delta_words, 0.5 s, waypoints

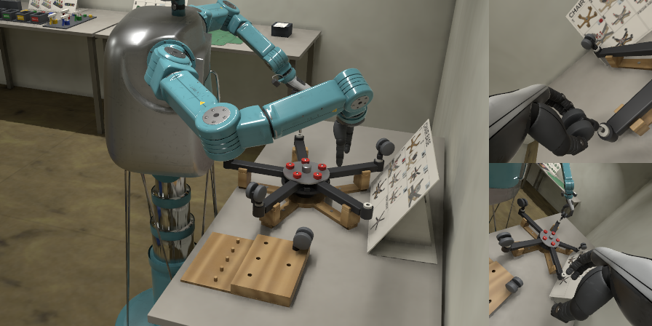R 242 576 1181, 0 100 0, 28 0 96, 57, tips 15 11 124, 23 83 125, 7 83 125. L 224 756 1886, 0 100 8, -100 0 0, 41, tips 15 -17 124, 24 -73 126, 7 -73 125. Base. Camera 941, 1 46 89, 100 -2 0

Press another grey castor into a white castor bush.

R away 1 close 1t500500500i500500500m500500500 L left 1 down 8 tipaway 0 close 15t501478496i499511498m499511497 B500500500
